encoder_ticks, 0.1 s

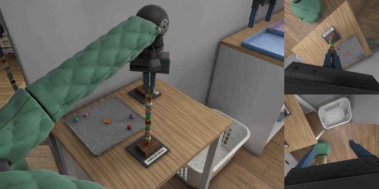R joints -9 123 27 112 -54 91 -147, 594 -441 363, 0 0 -100, 0 -100 0, 110. L joints 105 47 -77 123 112 -104 -144, 576 143 279, 0 1 -100, 70 71 0, 5. Torso joints 478. Base. Camera 106 528 712, 64 -49 -60, -60 -80 1
1943,3444,2361,3326,1429,3082,381,110,3239,2580,1177,3448,3319,861,405,5,478,0,0,2048

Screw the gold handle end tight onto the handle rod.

1942,3444,2361,3326,1429,3082,381,110,3239,2578,1177,3447,3319,861,405,25,478,0,0,2048
